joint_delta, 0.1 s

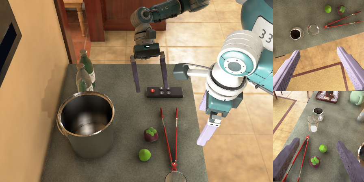R joints -33 35 32 112 -86 74 -72, 254 -256 274, 45 66 -60, 83 -56 0, 80. L joints 90 6 -73 77 -91 101 17, 350 -18 423, -2 -10 -99, -82 -57 7, 80. Torso joints 863. Camera 703 122 946, -46 -46 -76, -71 71 0

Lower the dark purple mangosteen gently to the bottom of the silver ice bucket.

R498502504506502502506500 L503499503498502504500500 T477
